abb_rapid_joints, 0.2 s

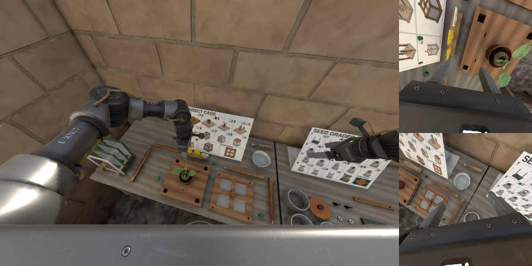R joints 12 104 -34 124 -35 -2 93, 406 -494 358, 45 21 -87, 42 -91 0, 100. L joints 81 7 -111 80 -66 -5 61, 517 72 174, 0 -1 -100, -98 22 -1, 66. Torso joints 940. Base. Head 0 52. Camera 126 0 829, 62 0 -79, 0 -100 0
T_ROB_R: MoveAbsJ [11.9,104.1,-33.6,124.5,-34.9,-2.0,93.2], vmax, fine, tool0;
T_ROB_R: g_MoveTo 100.1;
T_ROB_L: MoveAbsJ [81.0,6.7,-111.4,80.3,-65.7,-5.1,61.4], vmax, fine, tool0;
T_ROB_L: g_MoveTo 66.0;
Set_torso [940.3];
Set_base [0.0,0.0,0.0];
Set_head [0.0,51.9];

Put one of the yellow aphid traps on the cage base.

T_ROB_R: MoveAbsJ [11.9,104.2,-33.7,124.5,-34.8,-1.8,93.2], vmax, fine, tool0;
T_ROB_L: MoveAbsJ [80.1,2.0,-114.4,64.6,-62.6,0.9,50.5], vmax, fine, tool0;
